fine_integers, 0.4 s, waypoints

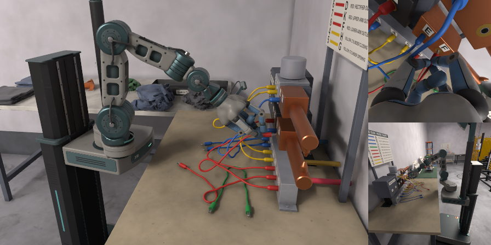R 629 0 172, 74 13 -66, 18 -98 0, 3, tips 0 -10 159, 19 0 156, 0 12 158, 23 0 98. Base. Camera 758 -962 601, -35 86 -38, 93 36 -2
62936,-40,17234,-27931,-2497,-12537,278,0,-992,15886,1865,0,15560,0,1186,15772,2343,0,9822,0,0,0

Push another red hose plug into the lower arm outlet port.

63528,-183,16507,-27936,-2492,-12527,0,0,190,15270,1359,0,15333,0,-48,15098,2348,0,9903,-13,1,-3
